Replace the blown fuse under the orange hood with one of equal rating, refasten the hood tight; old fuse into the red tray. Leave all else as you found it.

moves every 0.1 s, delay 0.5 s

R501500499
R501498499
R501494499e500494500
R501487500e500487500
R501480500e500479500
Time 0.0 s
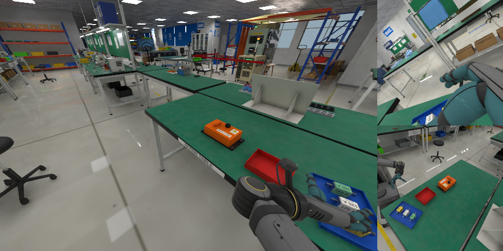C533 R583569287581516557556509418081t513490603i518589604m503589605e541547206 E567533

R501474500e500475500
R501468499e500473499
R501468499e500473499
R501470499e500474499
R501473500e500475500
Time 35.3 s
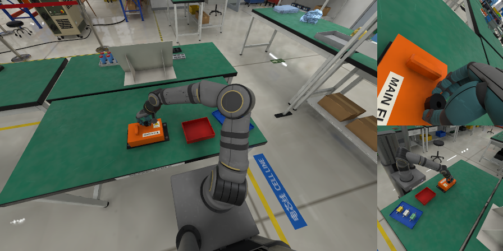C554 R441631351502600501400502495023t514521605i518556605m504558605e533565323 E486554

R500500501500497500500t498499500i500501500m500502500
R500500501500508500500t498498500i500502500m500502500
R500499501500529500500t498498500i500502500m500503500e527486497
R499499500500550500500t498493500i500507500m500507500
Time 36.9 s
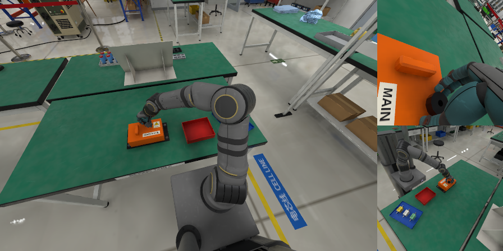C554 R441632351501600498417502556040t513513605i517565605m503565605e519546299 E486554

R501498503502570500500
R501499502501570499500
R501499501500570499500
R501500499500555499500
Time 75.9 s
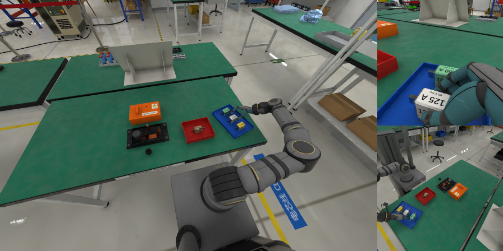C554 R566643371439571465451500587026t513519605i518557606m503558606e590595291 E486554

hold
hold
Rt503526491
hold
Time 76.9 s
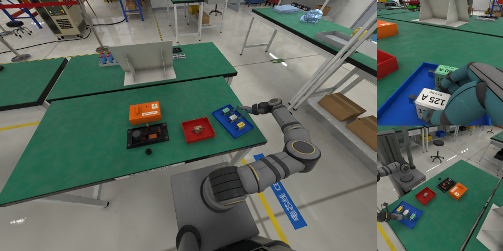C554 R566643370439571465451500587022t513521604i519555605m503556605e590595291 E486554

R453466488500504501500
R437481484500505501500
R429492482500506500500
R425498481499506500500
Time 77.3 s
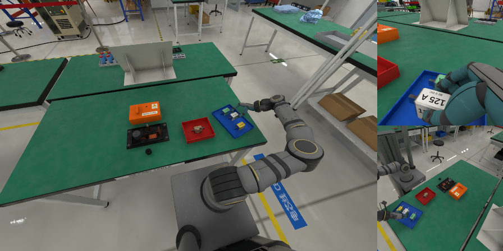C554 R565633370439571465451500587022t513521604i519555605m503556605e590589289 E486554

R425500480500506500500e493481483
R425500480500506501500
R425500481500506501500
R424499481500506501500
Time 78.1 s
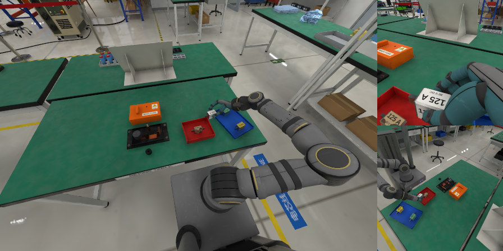C554 R523622360435571473461500592022t513521604i519555605m503556605e586573276 E486554

R424500481501506501500
R425503481501506501500
R427507482501505501500
R434516483500504501500
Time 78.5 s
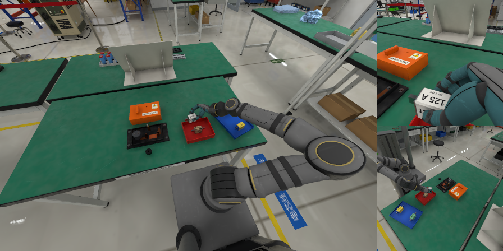C554 R497622353433571477468500595022t513521604i519555605m503556605e578563280 E486554

R442523486t504526491
R455525489
R467521493501501500500
R481513496
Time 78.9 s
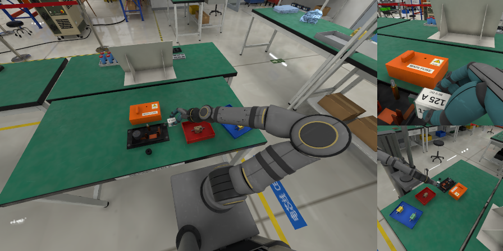C554 R471623347432571482474500597022t513521604i519555605m503556605e562552290 E486554

hold
R498501500
hold
hold
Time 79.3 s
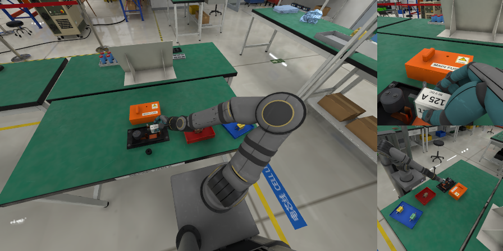C554 R452630342431571483476500597022t514521604i519555605m503556605e547550302 E486554

hold
R500502501
R500504501501500500500
R500506500
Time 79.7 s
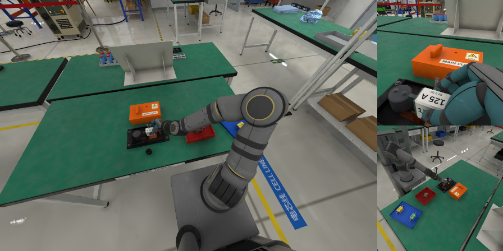C554 R448633341431571484477500597022t514521604i519555605m503556605e544550304 E486554

R501506500502499501500
R501506500
R501507501502500500500
R501507501501500500500
R500507500
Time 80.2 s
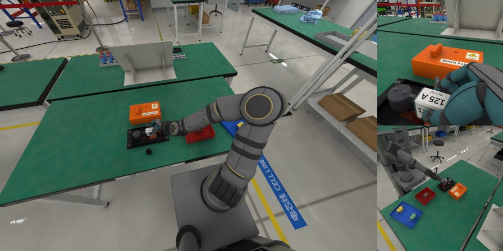C554 R448634341431571485477499597022t514521604i519555605m503556605e543551305 E486554

R501506500
R500506500
R501506501
R501507500
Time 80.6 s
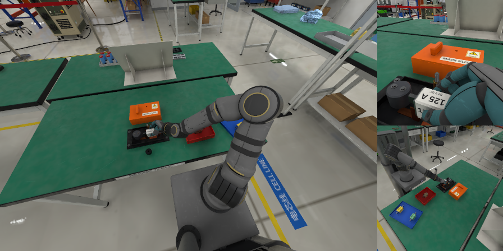C554 R448637341431571486477497597022t514521604i519555605m503556605e544553308 E486554

R501506500
R501507500
R500506500
R500507500
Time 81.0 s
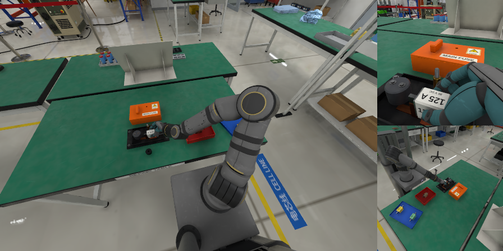C554 R448639341431571486477497597022t514521604i519555605m503556605e544555310 E486554

hold
R500505500
hold
hold
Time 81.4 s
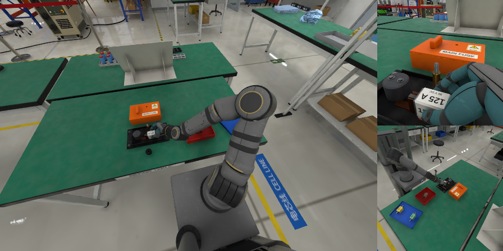C554 R448642341431571486477497597022t514521604i519556605m503556605e544556313 E486554

R499505499t501530488i498480493m500489496
Rt502538481i498475489m501486494
R499503499i497474488
R499501500m500485494
R499498500t503538481
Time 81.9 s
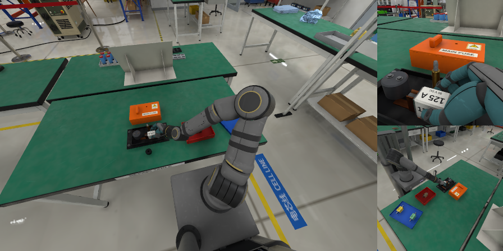C554 R448642342431571486476496597022t515521604i519555605m503556605e544557314 E486554

R499496500
Ri497474488
hold
hold
hold
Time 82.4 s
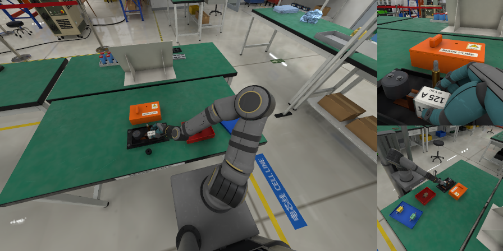C554 R448642342431571486476497597021t515522604i520555605m503556605e544557313 E486554

R500498500
hold
hold
R501499500
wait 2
R500499500
hold
R501499500
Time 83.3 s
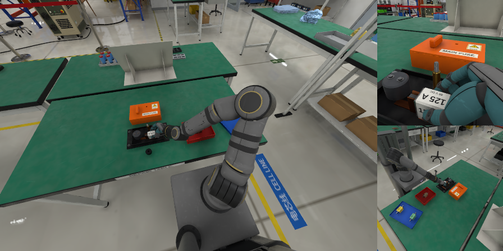C554 R448642341431571486477497597021t513522604i518556605m502556605e544556312 E486554

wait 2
Rt502529489i499481493m501489496
Rt500509498i500494499m500497499
Rt500499500i500501500m500501500
Rt500499500m500501500
R500500500t500498500i500502500m500502500
Rt500498500i500502500m500502500
Rt500494500i500506500m500506500
Ri500507500
Rt500496500i500505500m501504500
Rt500499500i500501500m501502499
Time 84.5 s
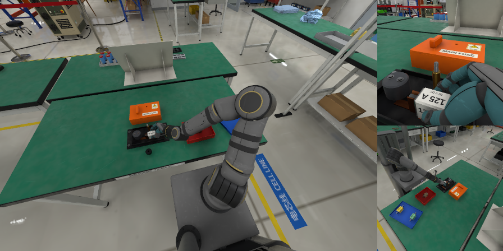C554 R448642341431571486477497597026t513519605i518558605m502558606e544556312 E486554

R501496501
R502484501
R502469502501499500500
R501454504503497498500
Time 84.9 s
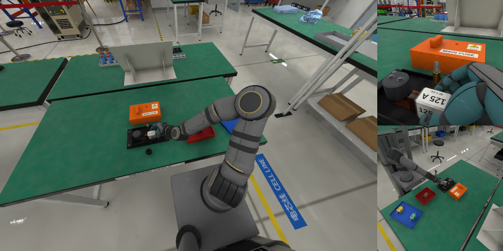C554 R448642341431571486477497597037t513514605i518565606m502564606e544556313 E486554

R499449506506493495500
R494459509510487490500
R488473512514482486500
R483486515517478484500
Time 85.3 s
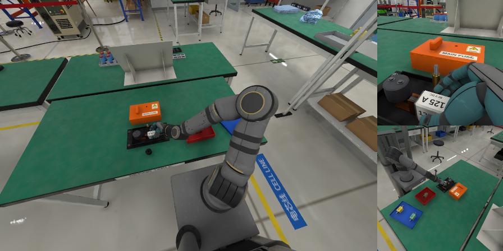C554 R449637342431571486476497597038t513514605i518564606m503564605e544553308 E486554

R482492516518477484500
R482495516518477484500
R482496516518478484500
R481497516518478484500
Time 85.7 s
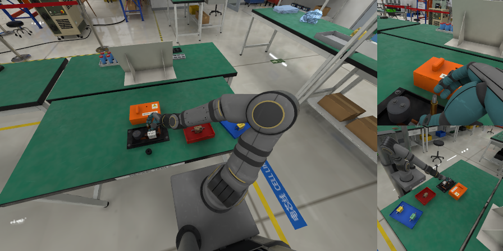C554 R447623344440579485463490592038t513514605i518564606m503564605e542546296 E486554

R481497515518478484500
R481497515518477484500
R482497514518477484500
R482498514519477484500
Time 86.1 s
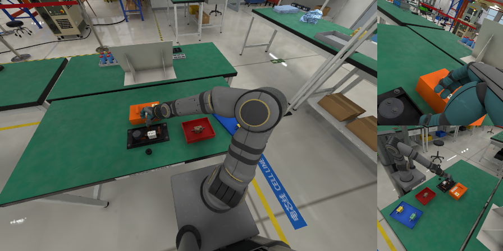C554 R441621350461592490437481575038t513514605i518564606m503564605e536546299 E486554

R482498514519478484500i500501500
R482498514519478484500
R482499515518478484500t500498500i500502500m500502500
R482500515518478483500
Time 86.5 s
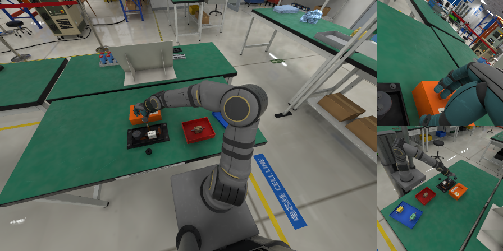C554 R435620355481598502415482550038t513514605i518564606m503564605e529548304 E486554

R481501515518478484500t500497500i500503500m500503500
R480503516518478484500t500494500i500506500m500506500
R480506518518478484500t500497500i500503500m500503500
R480510519517479485500t500493500i500507500m500507500
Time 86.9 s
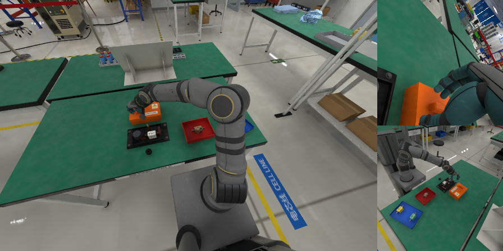C554 R430620361497598522403492522038t513514605i518565606m503565605e522552310 E486554

R480512519515481487500t500497500i500502500m500502500
R483512517512485490500t500493500i500507500m500507500
R487509513509490493500t500489500i500511500m500511500
R493505507506494496500t500487500i500513500m500513500
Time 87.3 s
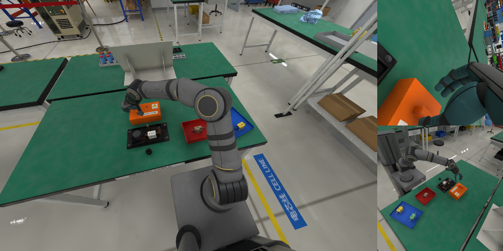C554 R423621367507590543401510496048t513509605i518570606m503570605e513559315 E486554

R498502503
hold
hold
hold
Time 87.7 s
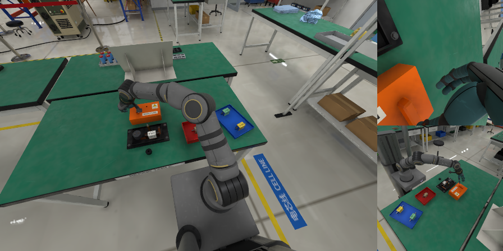C554 R417625374510581558406526479062t513502605i518577606m503577605e505567318 E486554

hold
hold
R502499500
hold
hold
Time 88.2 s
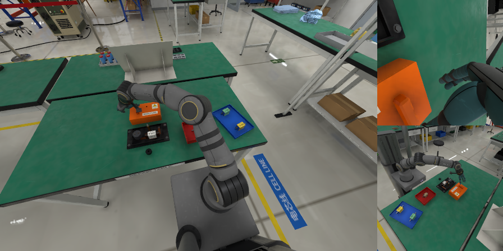C554 R416625374509579560407528478081t513493604i518586605m503586605e504568318 E486554

hold
R501506504500501500500
R501514508
R501521509
R501524508500501500500
R501522505
R501519503
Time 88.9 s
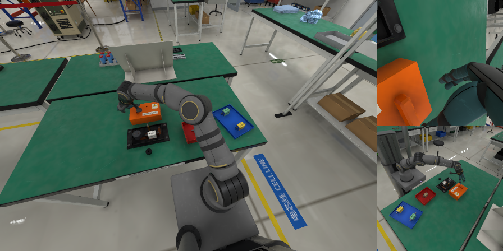C554 R416626375510579560407528478081t513493604i518586605m503586605e504568319 E486554

R501512501
hold
hold
Rt500504500i500498500m500497500
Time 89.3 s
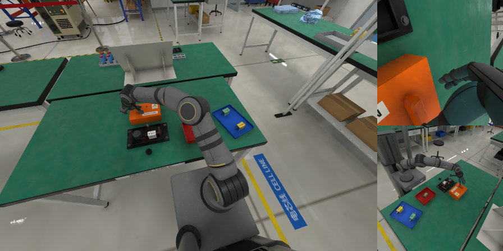C554 R416633377511579560406528479081t513493604i518586605m503586605e503570320 E486554

Rt500506500i500496500m500495500
Ri500496500m500495500
Rt500505500i500496500m500495500
Rt500505500i500495500m500495500
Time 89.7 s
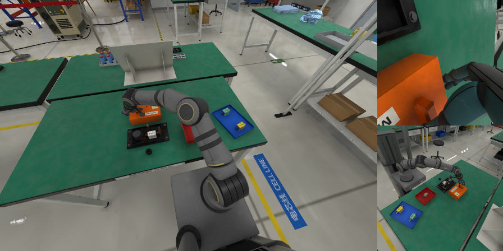C554 R416637378511579560406528479081t513493604i518586605m503586605e502572321 E486554

Rt500506500m500495500
Rt500506500i500496500m500495500
Rt500506500i500496500m500495500
Rt500501500i500496500m500495500
Ri501500500m501500500
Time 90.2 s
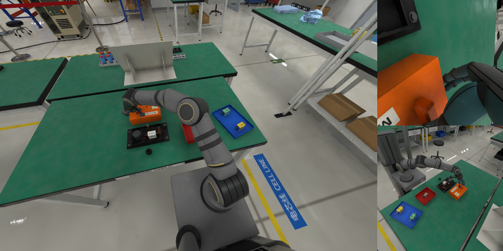C554 R416637378511579560406528479068t513500604i518580605m503580605e502572321 E486554

Rt500511500i500494500m500497500
Rt501523498i500487500m500494499
Rt501530495i499481499m500491499
Rm500490499
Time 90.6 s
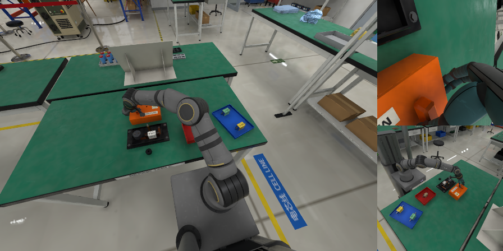C554 R416637378511579560406528479058t513504604i518576605m503574605e502572321 E486554

Rt501528495i499480499m500488499
Ri500479499
hold
hold
R501487499
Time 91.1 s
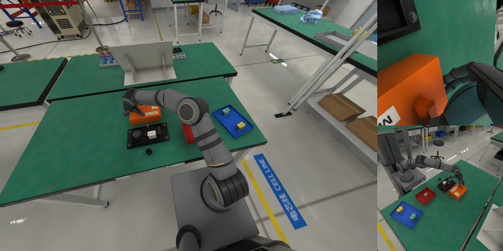C554 R416637378510579560406528479054t514508604i517576605m503574605e502572321 E486554

R502473497
R503456491
R506449483
R508449471t499527495m501489498
R511455461
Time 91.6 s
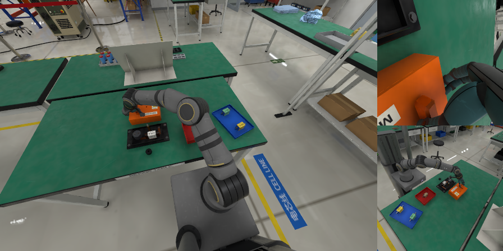C554 R416636377510580560406528479054t514508604i518576605m503574605e502572321 E486554

R513469447e523464472
R516483438499499500500e524464467
R517496433e522466462
R517505436500499499500e517471460
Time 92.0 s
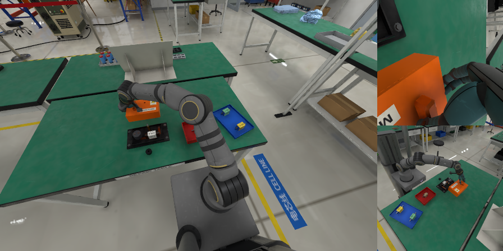C554 R418621372510579560406528479054t514508604i518576605m503574605e506564316 E486554

R513519452500499499500
R509531470
R505536488
R502532496
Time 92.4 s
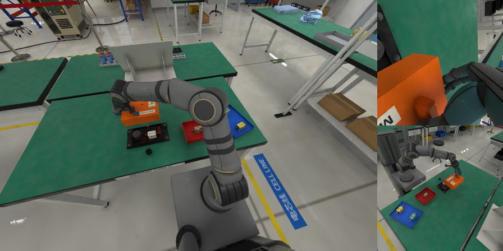C554 R422613353509579560406527478054t513508604i518576605m503574605e513551305 E486554

R501520499
hold
R501502500
hold
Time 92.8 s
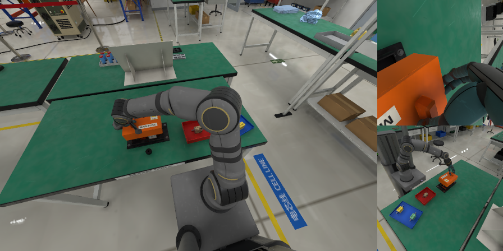C554 R426621340509579560407528477054t513508604i518576605m503574605e515547298 E486554

hold
hold
hold
R501500500
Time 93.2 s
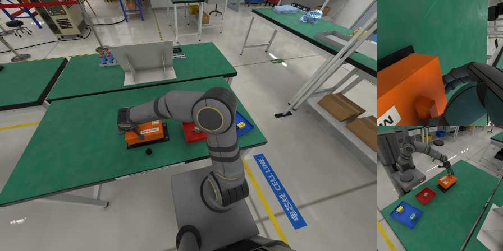C554 R426627339509579560407528477054t513508604i518576606m503574605e513548299 E486554

R501502501
R501505501500500501500
R501506501
R501506501500499502500
R501506501
R501506501
R500506500
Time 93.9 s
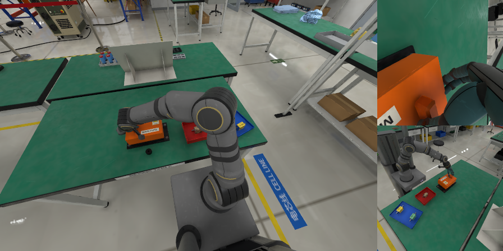C554 R426627339509579560407528477054t513508604i518576606m503574605e513548299 E486554

R500506500
R501506500
R501506501
R501506500
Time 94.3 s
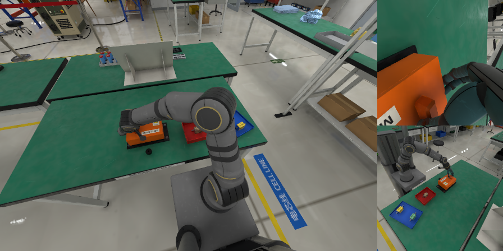C554 R426630340507580560406526477054t513508604i518576606m503574605e513548299 E486554

R501506500
R501506500
hold
hold
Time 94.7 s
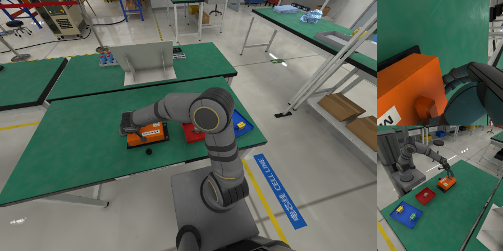C554 R426632340507580560406526476054t513508604i518576606m503574605e512549300 E486554

hold
R501499501
hold
hold
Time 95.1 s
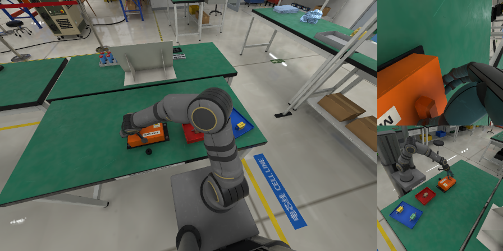C554 R426635340507580560406526477054t513508604i518575606m503574605e511549300 E486554

hold
R500500500500500500500t500520498i500486500m500492499
Rt500506500i500496500m500498500
Rt500499500i500501500m500501500
Rt500499500i500501500m500501500
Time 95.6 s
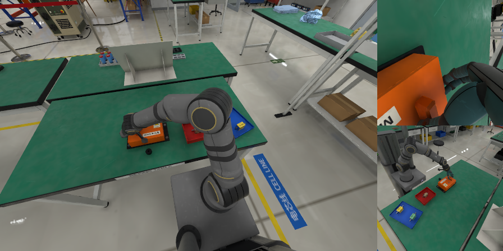C554 R426635340507580560406525476055t513507604i518576606m503574605e511549300 E486554

Rt500499500i500502500m500502500
Rt500498500i500502500m500503500
Rt500493500i500507500m500506500
Rt500486499i500510499m500510500
Rt500490500i500507500m500507500
Ri500502500
R501497501i500497501
R501487500t500501501
R503477499499500500500t500504500i500498500m500498500
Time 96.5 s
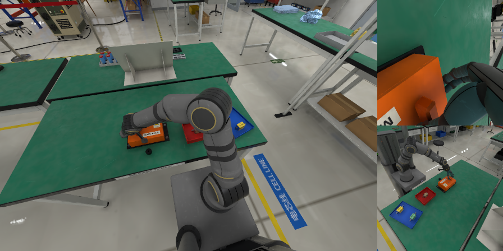C554 R426635340507580560406526476067t513501605i518582606m503579605e511549300 E486554

R509468494493499500500t500503501i500501500m500499500
R517466486487497500500t500511502i500496501m500497500
R525475478479495500500t500502500i500496500m500495500
R530485472474493500500t500504499i500493500
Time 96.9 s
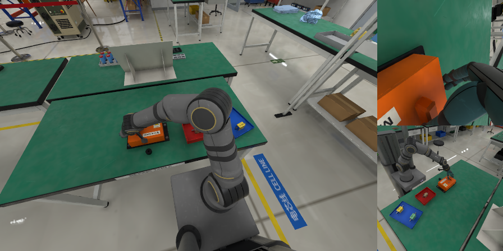C554 R426634340507580560406526476079t513493604i518585606m503585605e511549300 E486554

R533494469471492501500i500493499m500495500
R534497468470492501500t500503499i500497499m500495500e544517528
R533503469471492501500t500503500i500497500m500495500
R530510471473492501500t500504500i500496500m500495500
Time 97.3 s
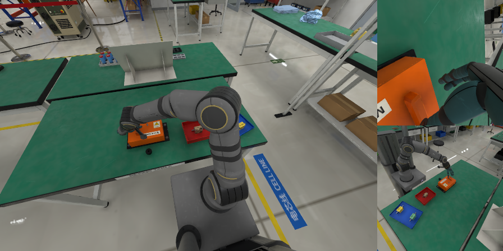C554 R429624336506585553407523473070t513500606i518583606m503583605e520546300 E486554

R522524479480494500500t500505500i500495500m500495500
R514535487487497500500
R506537495i500499500m500499500
R503531498t500512499i500493499m500495499
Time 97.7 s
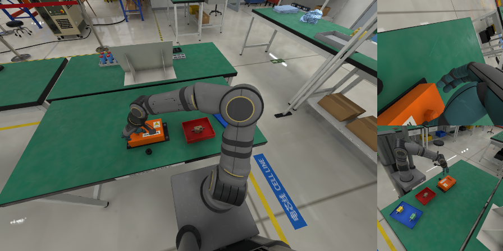C554 R440622325501597523410511459061t513502605i518575605m503576605e535551308 E486554

R501518500t500504500i500497500m500498500
Rt500499500i500501500m501500500
Rm500502500
hold
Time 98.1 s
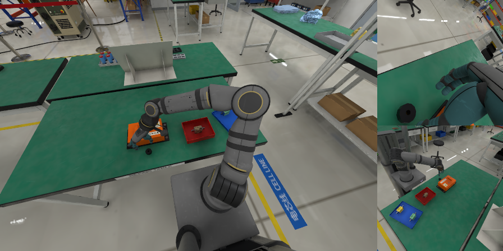C554 R446631317500600501412501452051t513507605i518571605m503571605e540558316 E486554

hold
R500509501
R499518501
R499524501
